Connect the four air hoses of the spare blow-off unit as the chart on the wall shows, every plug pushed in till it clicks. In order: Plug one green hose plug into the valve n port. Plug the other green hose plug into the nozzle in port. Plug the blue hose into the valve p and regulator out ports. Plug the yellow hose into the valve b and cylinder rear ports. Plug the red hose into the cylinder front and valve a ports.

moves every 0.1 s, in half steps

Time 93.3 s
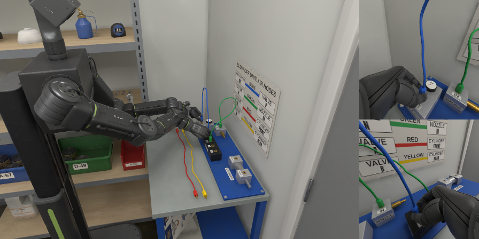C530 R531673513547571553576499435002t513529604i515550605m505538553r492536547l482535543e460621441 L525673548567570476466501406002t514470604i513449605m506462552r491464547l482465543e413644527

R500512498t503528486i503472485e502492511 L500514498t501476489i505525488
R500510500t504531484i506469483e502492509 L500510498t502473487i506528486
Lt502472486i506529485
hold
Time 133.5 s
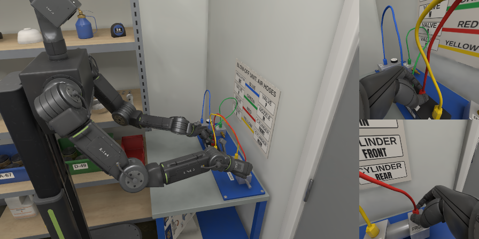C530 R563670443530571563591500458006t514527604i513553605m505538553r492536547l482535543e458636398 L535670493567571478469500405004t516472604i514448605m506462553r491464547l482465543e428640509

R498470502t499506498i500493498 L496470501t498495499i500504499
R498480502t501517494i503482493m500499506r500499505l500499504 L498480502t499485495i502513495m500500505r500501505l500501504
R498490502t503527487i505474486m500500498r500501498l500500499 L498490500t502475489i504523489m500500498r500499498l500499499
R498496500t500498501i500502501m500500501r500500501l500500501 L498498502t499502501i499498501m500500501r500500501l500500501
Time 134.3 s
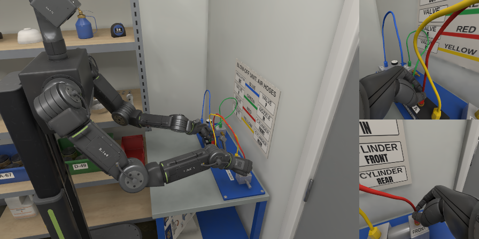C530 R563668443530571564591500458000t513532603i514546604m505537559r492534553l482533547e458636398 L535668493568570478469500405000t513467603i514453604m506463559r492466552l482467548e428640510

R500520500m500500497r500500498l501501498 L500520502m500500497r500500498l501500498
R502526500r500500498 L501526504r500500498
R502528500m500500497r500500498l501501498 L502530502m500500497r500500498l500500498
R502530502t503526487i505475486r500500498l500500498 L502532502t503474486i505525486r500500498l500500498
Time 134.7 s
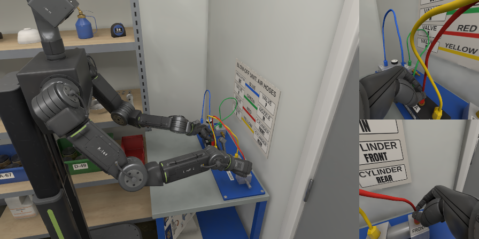C530 R563669443531570564591499458000t514533603i514546604m505537556r492534550l483534545e459635398 L535669494568570478469501405000t513467603i514453604m506463556r492466550l483467545e428640509

R504532501t502521491i504479490m500500498r500500498 L503532503t502479490i504520490m500500498r500500498
R506532499t501515494i503484493m500501499r500501498l500501499 L505532505t501484494i502515494m500499499r500499498l500499499
Rt500510497i501489496r500501499 Lt500490497i501510497r499499500
R502524502t500505499i501494499m500500502r500501501l500500501 L505528503t499496499i501504499m500500502l500499501
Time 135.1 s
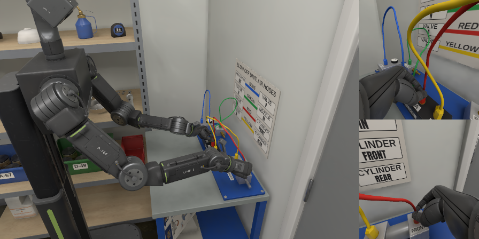C530 R564670443531570564591499458000t514532604i514546605m506538554r492535548l482535544e459635399 L535671494568570478469501405000t517466604i514454604m506462554r492465549l482466544e428640509

Rt500507498i501493498m500499503r500500502l500499502 Lt497496499i501504499m499501503r500500502l500500502
Rt500506498i501495498m500499503r500500503l500499503 Lm499501503r500500502
Ri501494498m500500502 Lm500500502r500500502l500501502
Lm500500502
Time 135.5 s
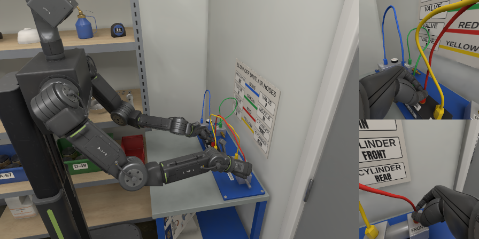C530 R563671443531570564591499458000t515532603i514546605m506537558r492535552l482534547e459635399 L535671494568570478469501405000t519467604i514454604m505463558r492465551l482467546e428640509

Rm500500501
Lr500500501
Rr500499501
Rt498504499i500495498m500500501 Lt494497499i500503499l501500501
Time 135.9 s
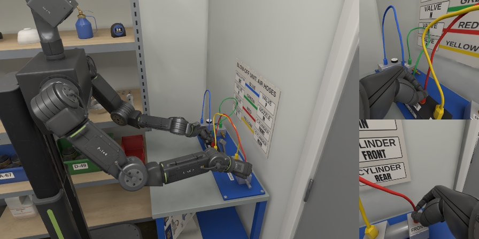C530 R563671443531570564591499458000t515532603i514547605m506537559r492534552l482534547e459635399 L535671494568570478469501405000t519467604i514454604m505463559r492465552l482467547e428640509

R501518504t497499500i499501499m500500502r500500502l500500501 L504514501t494503500i499498500m500500502r500500501
R501512504t497492501i498508500m500500503r500500502l500499502 L504508501t494509501i499492501r500500502l500500501
R499504504t497490501i499510500l500499503 L502500500t493511501i498490501m500500502l500500501
R498488502t497491501i499509501m500500502r500500502 L500486500t494510501i499491501m500500502l500500501e503498507
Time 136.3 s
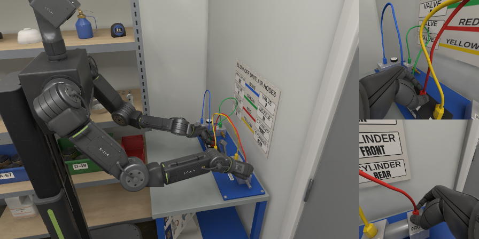C530 R564672443530571564591500458007t514525604i513553605m506537561r492534554l482533549e459636399 L535672494567571478469500405007t515475604i513447605m505463561r492465554l482467548e428640509

R492472498t498494500i500504500 L490470500t495506500i499496500r500500501l500500501
R484460488t499498500i500501500 L477462501t499502500i500498500l500500501
R478456479t500501500 L466458507t500499500r500501501
R473456465 L456458513
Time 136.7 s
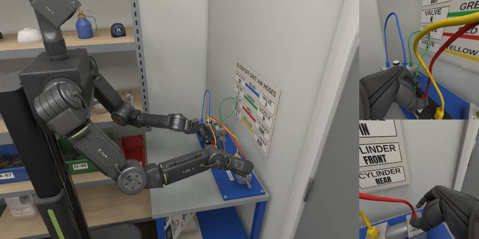C530 R562667441530571563591500458013t512521604i513557605m506537562r492534556l482533550e457637396 L532666494567571478469500405013t512479605i513443605m505463562r492466555l482467549e427641511

R465456453 L442458520t501499500
R456456441e466508433 L426456526
R444452432 L411454531
R435452426 L402454535e432520548
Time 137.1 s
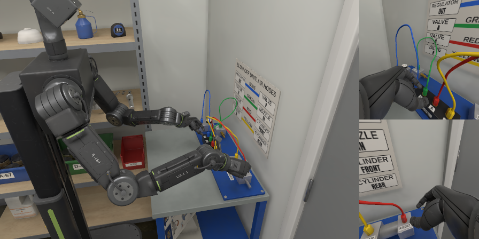C530 R556660431530571563590500457012t512522604i513557605m506537562r492534556l482533550e452638387 L521660498567571478469500405012t512478605i513443605m505463562r492466555l482467550e418645516

R431454423 L402456535e432516548
R439460433 L413464532e439512542
R454468449 L433472526e451510528
R469480466 L455482519e466506513
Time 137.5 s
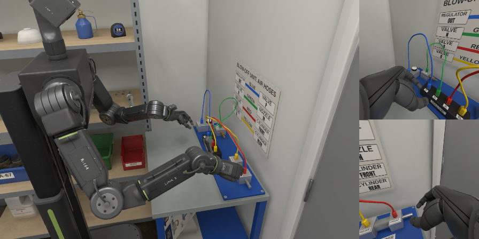C530 R547654422530571563590500457012t512522604i513557605m506537562r492534556l482533550e444639375 L509654502568570478469500405012t513478605i513443605m505463562r492466555l482467550e408647522

L475490511
hold
hold
hold
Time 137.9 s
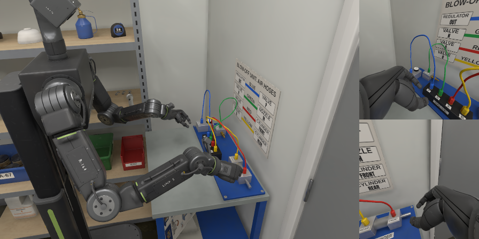C530 R546653419530571564591500458012t512522604i513557605m506537562r492534556l482533550e443638373 L506653503567571478469500405012t513478605i513443605m505463562r492466555l482467550e405647523

hold
hold
hold
hold
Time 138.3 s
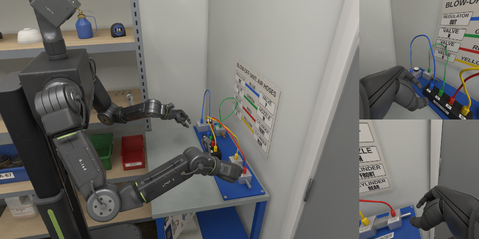C530 R546653419530571564591500458012t512522604i513557605m506537562r492534556l482533550e442638373 L506653503567571478469500405012t513478605i513443605m505463562r492466555l482467550e405647523

hold
hold
hold
hold
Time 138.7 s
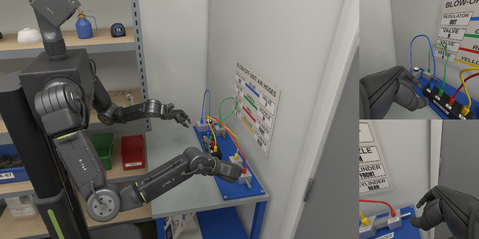C530 R546653419530571564591500458012t512522604i513557605m506537562r492534556l482533550e442638373 L506653503567571478469500405012t513478605i513443605m505463562r492466555l482467550e405647523

done
